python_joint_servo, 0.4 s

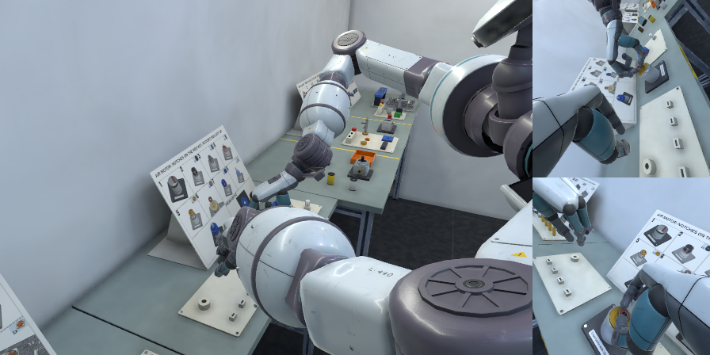R joints -51 121 44 134 25 -46 100, 573 -165 78, 5 18 -98, 98 16 8, 6, tips 24 38 134, 27 74 136, 9 56 78. L joints 117 51 -115 118 57 -18 -2, 663 47 116, 46 -12 -88, -9 98 -18, 4, tips 22 -40 153, 24 -76 155, 8 -54 93. Torso joints 488. Camera 529 755 684, 5 -90 -44, -100 -6 2
right.servo_j([-0.885, 2.116, 0.772, 2.336, 0.429, -0.808, 1.746])
right.gripper.move(0.006)
right.move_thumb(0.024, 0.038, 0.134)
right.move_index(0.027, 0.074, 0.136)
right.move_middle(0.009, 0.056, 0.078)
left.servo_j([2.042, 0.883, -2.012, 2.066, 0.987, -0.321, -0.043])
left.gripper.move(0.004)
left.move_thumb(0.022, -0.040, 0.153)
left.move_index(0.024, -0.076, 0.155)
left.move_middle(0.008, -0.054, 0.093)
torso.move(0.488)

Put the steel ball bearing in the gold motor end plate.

right.servo_j([-0.886, 2.115, 0.773, 2.337, 0.426, -0.808, 1.747])
right.gripper.move(0.008)
right.move_thumb(0.024, 0.037, 0.134)
right.move_index(0.027, 0.075, 0.136)
right.move_middle(0.009, 0.055, 0.079)
left.move_thumb(0.021, -0.040, 0.153)
left.move_index(0.024, -0.075, 0.155)
